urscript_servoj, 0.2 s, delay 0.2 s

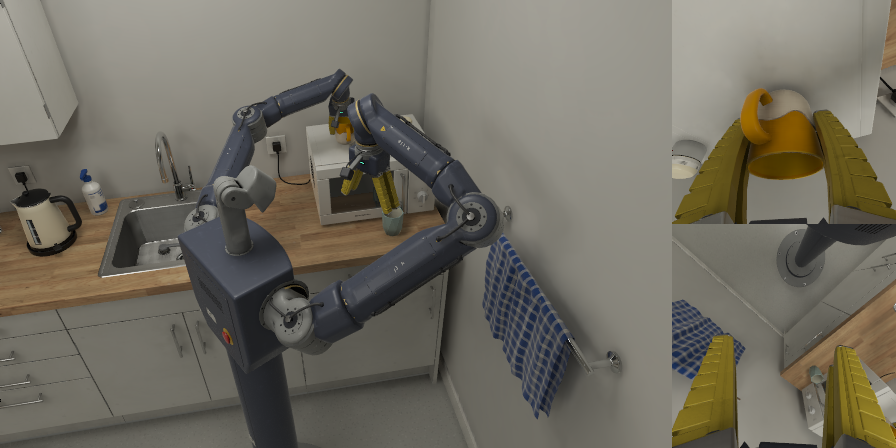R joints 127 29 -73 112 -95 135 -144, 351 -101 1403, 0 0 -100, -16 99 0, 110. L joints 111 44 -102 61 -129 107 -158, 754 512 1229, 26 23 -94, -65 76 0, 73. Camera -364 -940 2176, 46 64 -61, 79 -61 -5
servoj([2.2097, 0.5069, -1.2672, 1.9586, -1.6636, 2.3538, -2.5147]) # right
rq_move(0) # right
servoj([1.9364, 0.7704, -1.7823, 1.0716, -2.2590, 1.8739, -2.7565]) # left
rq_move(86) # left

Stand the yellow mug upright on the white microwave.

rq_move(31) # left
